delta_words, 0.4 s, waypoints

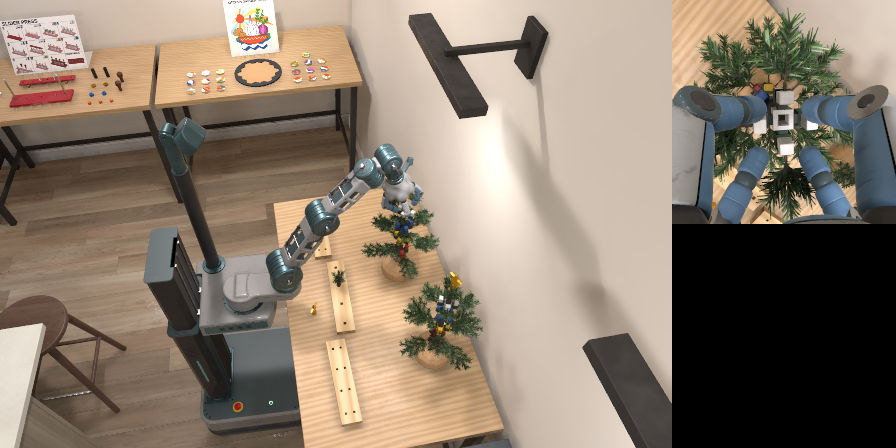R 229 1265 1120, 30 95 10, 21 4 -98, 47, tips 0 -33 158, 33 0 158, 0 33 157, -33 0 157. Base. Camera 1665, -1 77 63, 100 1 0

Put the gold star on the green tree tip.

R left 32 up 32 near 10 tipaway 1 tipright 2 close 1t500500500i500500500m500500500r499500500 B500500500
